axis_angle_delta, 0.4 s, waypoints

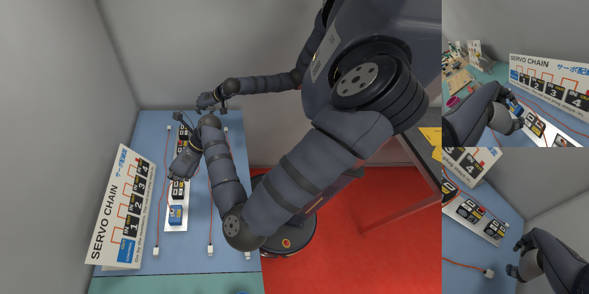R 487 -138 852, 10 -20 -97, 99 15 7, 18, tips 15 24 125, 15 70 125, 6 43 74, -10 40 66, -21 39 60. L 478 230 917, 30 -4 -95, -25 -97 -4, 17, tips 15 -24 125, 15 -69 126, 7 -43 74, -10 -40 66, -22 -39 59. Base. Camera 256 541 1560, 13 -58 -81, -97 -24 2

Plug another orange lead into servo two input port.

right position: -2.0 -0.3 -7.5; rotation: -0.95 -0.05 0.30 22.8; gripper: 1.7; thumb: 0.0 -0.1 0.0; index: 0.0 0.0 0.0; middle: 0.0 0.0 0.0; ring: 0.0 0.0 -0.1; little: 0.0 0.0 0.0
left position: -6.0 5.7 -2.9; rotation: 0.47 0.53 -0.70 27.6; gripper: 1.7; thumb: 0.0 0.0 0.0; index: 0.0 0.0 0.0; middle: 0.0 0.0 0.0; ring: 0.0 0.1 -0.1; little: 0.0 0.0 0.0
base: 0.0 0.0 0.0
